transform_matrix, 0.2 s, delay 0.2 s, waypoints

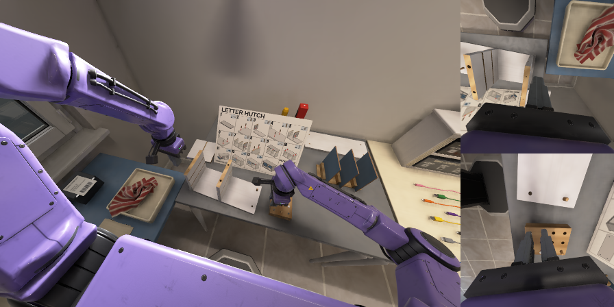R 391 -95 89, 1 0 -100, 98 20 1, 18. L 399 296 218, 0 0 -100, 12 99 0, 0. Base. Head 14 52. Camera 123 18 698, 60 15 -79, 24 -97 0
right matrix: -0.199 0.980 0.006 0.391 0.980 0.199 0.002 -0.095 0.001 0.007 -1.000 0.089; gripper: 0.018
left matrix: -0.992 0.125 0.002 0.399 0.125 0.992 -0.004 0.296 -0.002 -0.003 -1.000 0.218; gripper: 0.000
base: 0.000 0.000 0.000
head: 0.246 0.908

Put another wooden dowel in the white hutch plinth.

right matrix: -0.049 0.999 0.006 0.369 0.999 0.049 0.001 -0.132 0.001 0.006 -1.000 0.079
left matrix: -0.992 0.125 0.002 0.398 0.125 0.992 -0.003 0.297 -0.003 -0.003 -1.000 0.219
base: -0.001 0.000 0.001
